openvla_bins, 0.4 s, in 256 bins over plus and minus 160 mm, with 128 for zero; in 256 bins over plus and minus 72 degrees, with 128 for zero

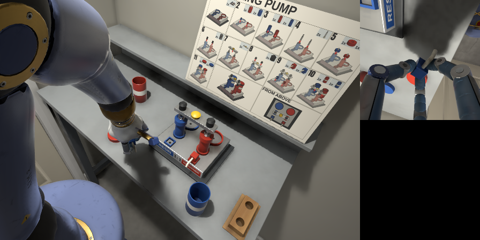R -150 62 639, -7 46 89, -87 40 -28, 19, tips 0 -16 146, 15 9 146, -16 10 146. Base. Camera 589, 8 -68 -73

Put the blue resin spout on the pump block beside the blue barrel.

139 121 118 126 145 147 7 128 128 128 128 128 128 128 128 128 128 128 128
